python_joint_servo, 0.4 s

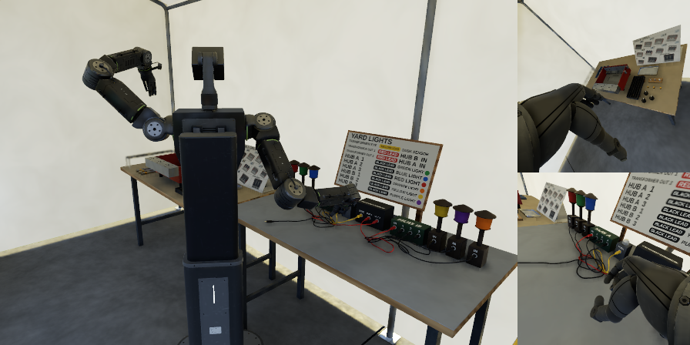R joints -46 10 68 95 91 -68 -34, 105 -529 943, 27 40 -88, 85 -53 2, 15, tips 14 20 91, 14 59 92, 6 37 62, -9 34 55, -18 33 50. L joints -9 131 34 98 116 -70 30, 479 305 1461, 0 0 -100, -100 0 0, 81, tips 13 10 103, 18 -89 104, 3 -90 105, -11 -90 102, -24 -88 86. Torso joints 891. Base. Camera -1325 -78 1570, 96 -8 -28, -8 -100 0
right.servo_j([-0.807, 0.175, 1.191, 1.660, 1.586, -1.185, -0.594])
right.gripper.move(0.015)
right.move_thumb(0.014, 0.020, 0.091)
right.move_index(0.014, 0.059, 0.092)
right.move_middle(0.006, 0.037, 0.062)
right.move_ring(-0.009, 0.034, 0.055)
right.move_little(-0.018, 0.033, 0.050)
left.servo_j([-0.149, 2.278, 0.599, 1.707, 2.026, -1.215, 0.521])
left.gripper.move(0.081)
left.move_thumb(0.013, 0.010, 0.103)
left.move_index(0.018, -0.089, 0.104)
left.move_middle(0.003, -0.090, 0.105)
left.move_ring(-0.011, -0.090, 0.102)
left.move_little(-0.024, -0.088, 0.086)
torso.move(0.891)
base.move(0.000, 0.000, 0.000)

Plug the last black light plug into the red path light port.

right.servo_j([-0.871, 0.191, 1.120, 1.670, 1.643, -1.169, -0.647])
